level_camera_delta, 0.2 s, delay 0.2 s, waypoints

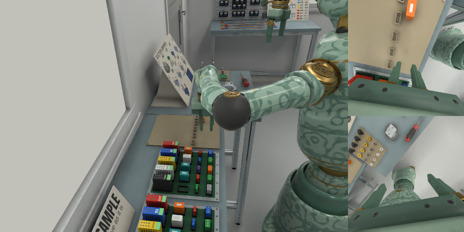R 440 317 1145, 0 100 0, 71 0 71, 110. L 96 563 806, 0 100 -1, 99 0 -12, 27. Base. Camera 621, -3 53 85, 100 6 0

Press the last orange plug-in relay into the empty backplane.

R500500500500500500500 L500500590500502500500 B500500500
